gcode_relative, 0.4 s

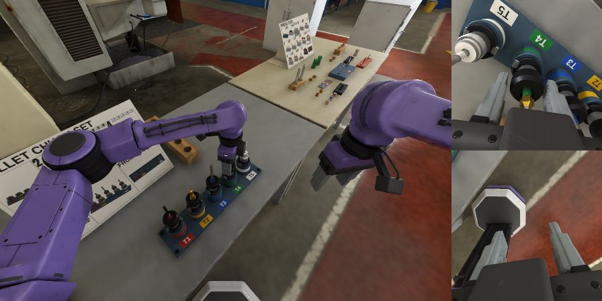R 356 -248 1103, 1 0 -100, 19 -98 0, 59. L 499 -13 976, 0 0 -100, -95 31 0, 50. Base. Head 0 49. Camera 128 0 1473, 66 0 -75, 0 -100 0

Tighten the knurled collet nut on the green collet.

T2 G91 G1 X0.0 Y0.0 Z0.0 A0.0 B0.0 C0.0 S42.2
